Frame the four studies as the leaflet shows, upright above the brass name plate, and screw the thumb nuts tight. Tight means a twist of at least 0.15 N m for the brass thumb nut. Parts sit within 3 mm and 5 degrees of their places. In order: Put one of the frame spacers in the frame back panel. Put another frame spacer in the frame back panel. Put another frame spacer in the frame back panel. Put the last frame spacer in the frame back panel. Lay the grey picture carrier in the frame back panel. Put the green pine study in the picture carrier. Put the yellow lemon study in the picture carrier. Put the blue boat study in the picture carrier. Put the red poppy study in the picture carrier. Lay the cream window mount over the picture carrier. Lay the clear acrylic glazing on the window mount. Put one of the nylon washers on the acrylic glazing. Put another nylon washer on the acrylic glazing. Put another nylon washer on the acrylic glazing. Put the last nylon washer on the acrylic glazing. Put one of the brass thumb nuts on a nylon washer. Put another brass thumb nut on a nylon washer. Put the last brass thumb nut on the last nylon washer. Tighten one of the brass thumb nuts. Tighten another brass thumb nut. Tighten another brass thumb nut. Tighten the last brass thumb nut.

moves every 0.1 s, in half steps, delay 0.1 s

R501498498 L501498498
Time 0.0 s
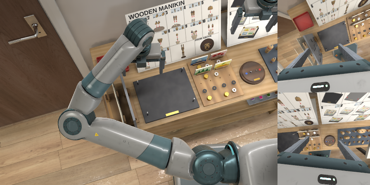C569 R596748409500600500600500504128e671714386 L488744365500600500600500504128e437715309

R501494498 L501494498
R501482498e498486500 L501482498e501484504
R501466498e498468500 L503464497e501468504
R503448497e498452500 L503446497e501450504
R503434497e496440499 L503432497e503440505
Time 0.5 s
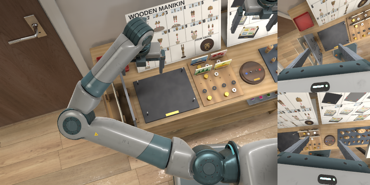C569 R596745409500600500600500504128e670712386 L488742365500600500600500504128e437713309

R503432497e496442499 L502432500e503442505
R501440498e496446499 L502440500e503448505
R501450498e496454501 L501450498e501454506
R502448500e496452501 L501448498e501452504
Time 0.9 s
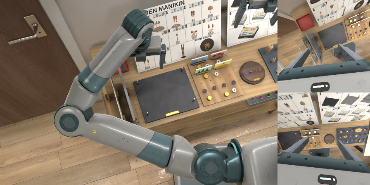C569 R597735409500600500600500504128e670703386 L488732365500600500600500504128e438704310

R501448498e498450500 L501448498e500450502
R501448498e498452500 L503448497e500450502
R503450497e498452500 L503448497e500450502
R503450497e498452500 L503448497e501452504
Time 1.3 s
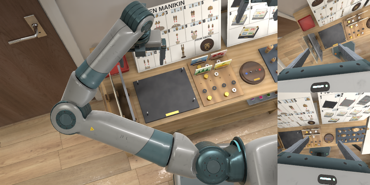C569 R596727409500600500600500504128e670695386 L488724365500600500600500504128e438696310

R503456497e499456502 L501456498e500454502
R501468498e499468502 L501468498e498464499
hold
hold
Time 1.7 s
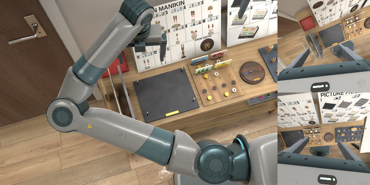C569 R596720409500600500600500504128e671687386 L488717364500600500600500504128e437688309

hold
hold
hold
hold
B498503502
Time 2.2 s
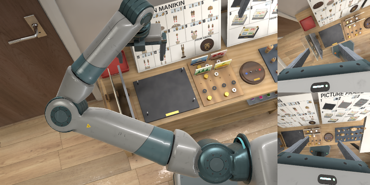C569 R596720409500600500600500504128e671687386 L488717365500600500600500504128e437688309

B493511506
B486521511
B479530516
B473538520
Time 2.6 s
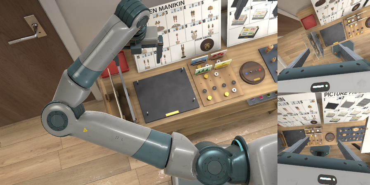C569 R588720405500600499600500506128e659687382 L481717358499600499600501506128e428688298

B468545524
B465549527
B463552529
B462553529
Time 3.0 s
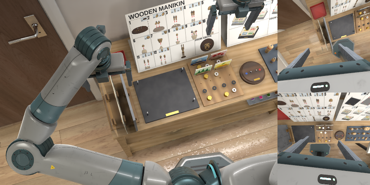C569 R561720391500600500599500513128e637687374 L458717337500600500599500513128e412688277

B462552529
L506498499 B464550528
B467546525
B472540522
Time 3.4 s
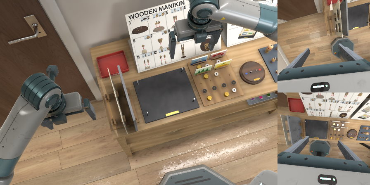C569 R528720369501600500598500521128e606687360 L430717307500600500598500521128e389687243

B478532518
B484524513
B490514508
hold
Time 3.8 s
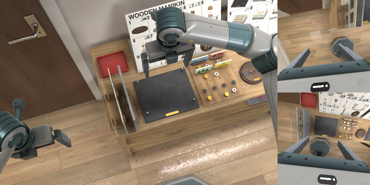C569 R507720353501600500596499527128e585687348 L413717285500600500596500527128e376687220

hold
hold
hold
hold
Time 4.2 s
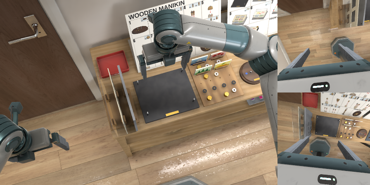C569 R508720354500600500596500527128e585687348 L413717286500600500596500527128e376687219

hold
hold
hold
hold
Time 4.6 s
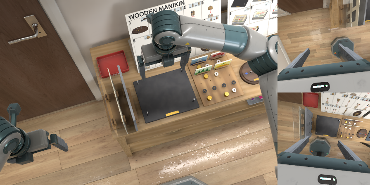C569 R507720353500600500596500527128e585687348 L412717285500600500596500527128e376687219

hold
hold
hold
hold
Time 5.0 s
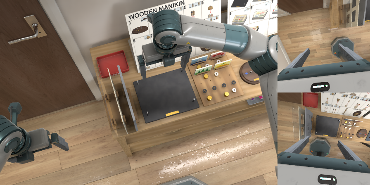C569 R507720353500600500596500527128e585687348 L413717285500600500596500527128e376688219

R501500496499500502500
R498502490497502503500
R492504483493504506500e498502500
R486506477489504507500e500502500
